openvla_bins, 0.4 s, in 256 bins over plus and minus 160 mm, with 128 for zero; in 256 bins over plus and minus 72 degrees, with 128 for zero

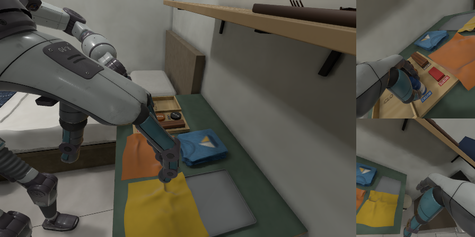R -89 58 241, -8 81 59, 99 10 0, 119, tips 21 -14 152, 30 130 154, 6 130 155. L -197 -38 899, -4 82 57, -100 -2 -4, 29, tips 21 -32 154, 34 -82 155, 9 -80 155. Base. Camera 590, 8 -80 -59

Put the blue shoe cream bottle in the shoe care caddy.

128 128 128 128 128 128 255 128 128 128 128 128 128 128 128 128 128 125 126 128 128 128 70 128 130 128 128 125 128 128 125 128 128 128 128
